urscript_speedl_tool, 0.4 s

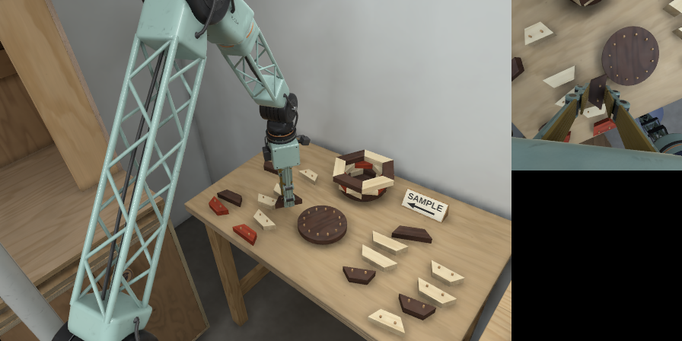R 2 828 947, 0 100 1, 15 1 -99, 37. Base. Camera 927, -8 60 80, 99 13 0

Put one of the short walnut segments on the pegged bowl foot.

speedl(in_tool([0.081, 0.190, 0.015, 0.00, 0.01, 1.27]), a=5)
rq_move(215)
set_base([0.000, 0.000, 0.000])
